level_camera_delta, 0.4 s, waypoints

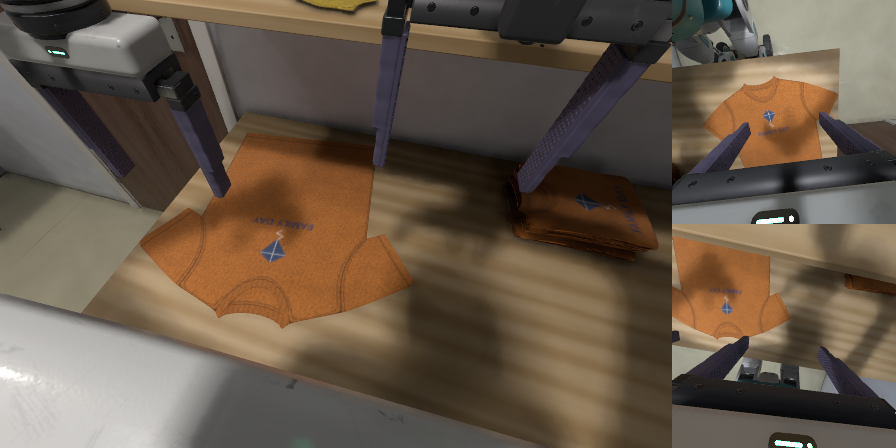R 113 190 209, 0 100 0, 97 0 -25, 128. L -207 253 257, 0 100 0, -97 0 25, 128. Base. Head 14 54. Camera 1289, 0 81 58, 100 0 0

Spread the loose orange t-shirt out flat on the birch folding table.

L408547528513472501500 E499500
